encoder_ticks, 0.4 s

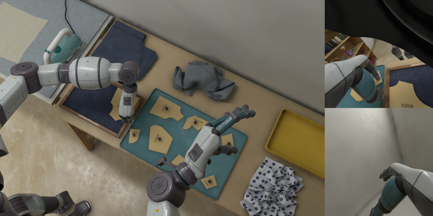R joints -26 126 44 123 -1 -53 92, 723 -220 1570, 94 -15 -31, 35 39 85, 119, tips 21 -14 152, 30 130 154, 6 130 154. L joints 44 42 -45 91 92 -93 -89, 560 221 888, 1 -1 -100, 55 84 0, 17, tips 22 -32 153, 23 -84 155, 8 -55 93. Torso joints 569. Camera 395 -351 2489, 19 30 -93, 86 -52 1
1751,3487,2550,3445,2036,1445,3094,119,21,-14,152,30,130,154,6,130,154,2552,2531,1537,3078,3089,987,1033,17,22,-32,153,23,-84,155,8,-55,93,569

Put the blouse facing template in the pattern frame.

1752,3485,2550,3446,2035,1446,3094,119,21,-13,152,30,130,154,6,130,155,2639,2473,1422,3041,3087,863,844,17,22,-31,153,23,-84,155,8,-55,93,569
